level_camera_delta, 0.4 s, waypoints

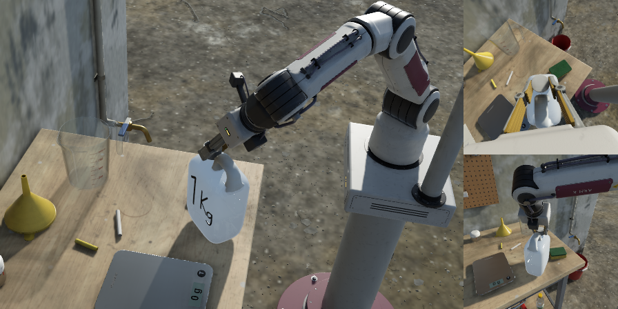R 38 813 995, -37 82 43, 76 0 65, 39. Camera 1033, 6 64 77, 100 -9 0

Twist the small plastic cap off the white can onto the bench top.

R517497513500537500490
